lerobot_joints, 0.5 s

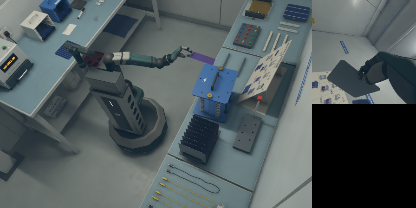R joints 69 -11 124 -48 -36, 249 -507 185, 1 -99 -11, 53 -9 84, 0, tips 15 42 124, 23 52 125, 5 53 124. Torso joints 204. Base. Camera -900 -901 1564, 44 30 -85, 34 -93 -16
{"j1.pos": 68.8, "j2.pos": -10.8, "j3.pos": 124.0, "j4.pos": -47.9, "j5.pos": -35.7, "grip.pos": 0, "thumb_x.pos": 14.5, "thumb_y.pos": 42.3, "thumb_z.pos": 123.6, "index_x.pos": 23.2, "index_y.pos": 51.7, "index_z.pos": 125.2, "middle_x.pos": 5.1, "middle_y.pos": 53.1, "middle_z.pos": 124.3, "t1.pos": 203.9, "forward.pos": 0.0, "left.pos": 0.0, "turn_left.pos": 0.0}

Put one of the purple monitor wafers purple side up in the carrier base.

{"j1.pos": 68.8, "j2.pos": -11.0, "j3.pos": 123.6, "j4.pos": -47.3, "j5.pos": -35.7, "grip.pos": 0, "thumb_x.pos": 17.2, "thumb_y.pos": 61.5, "thumb_z.pos": 115.1, "index_x.pos": 20.2, "index_y.pos": 38.7, "index_z.pos": 119.2, "middle_x.pos": 6.1, "middle_y.pos": 46.1, "middle_z.pos": 121.3, "t1.pos": 151.0, "forward.pos": 0.1, "left.pos": 0.0, "turn_left.pos": 0.0}
